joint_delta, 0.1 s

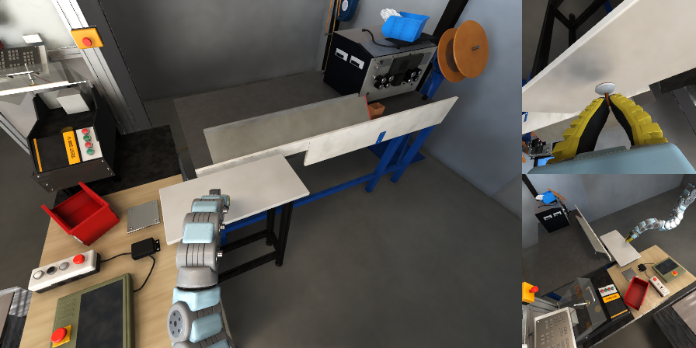R joints 24 10 -26 22 -49 -24 -1, 817 -87 83, 66 -25 -71, 35 94 0, 1. Torso joints 302. Base. Camera 293 -31 768, 62 -26 -74, -39 -92 0

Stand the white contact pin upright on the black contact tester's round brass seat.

R470519498504460478537499 B500500500
